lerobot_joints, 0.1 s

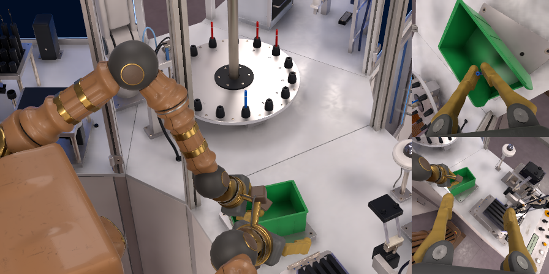R joints 158 58 39 140 78 36 57, 421 -163 1200, 64 43 -64, 53 -85 -4, 100. L joints 128 -10 26 107 67 33 83, 521 69 971, 57 7 -82, -55 -70 -45, 4. Torso joints 465. Camera -6 -807 2189, 30 65 -69, 89 -46 -4
{"right_j1.pos": 158.1, "right_j2.pos": 57.9, "right_j3.pos": 39.1, "right_j4.pos": 140.4, "right_j5.pos": 78.3, "right_j6.pos": 36.2, "right_j7.pos": 57.0, "right_grip.pos": 100, "left_j1.pos": 127.8, "left_j2.pos": -9.8, "left_j3.pos": 26.3, "left_j4.pos": 107.3, "left_j5.pos": 66.9, "left_j6.pos": 33.1, "left_j7.pos": 82.9, "left_grip.pos": 4, "t1.pos": 465.3}

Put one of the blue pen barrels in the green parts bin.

{"right_j1.pos": 158.0, "right_j2.pos": 57.9, "right_j3.pos": 39.1, "right_j4.pos": 140.4, "right_j5.pos": 78.1, "right_j6.pos": 36.2, "right_j7.pos": 57.0, "right_grip.pos": 100, "left_j1.pos": 127.7, "left_j2.pos": -9.7, "left_j3.pos": 26.2, "left_j4.pos": 107.3, "left_j5.pos": 66.5, "left_j6.pos": 33.1, "left_j7.pos": 83.0, "left_grip.pos": 20, "t1.pos": 465.3}
